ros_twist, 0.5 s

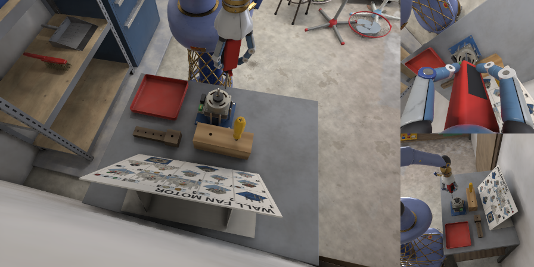R 386 177 251, 3 0 -100, 86 51 2, 39, tips 0 -23 145, 21 15 145, -30 13 145. Base. Camera 830 219 688, -41 -14 -90, -23 97 -5

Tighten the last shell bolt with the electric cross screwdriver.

twist: {linear: {x: 0.001, y: -0.070, z: -0.003}, angular: {x: -0.02, y: 0.00, z: -0.59}}
gripper: {position: 0.023}
thumb: {thumb_x: 0.000, thumb_y: 0.000, thumb_z: 0.000}
index: {index_x: 0.000, index_y: -0.003, index_z: 0.000}
middle: {middle_x: 0.004, middle_y: 0.000, middle_z: -0.004}
cmd_vel: {linear: {x: 0.000, y: 0.000}, angular: {z: 0.000}}
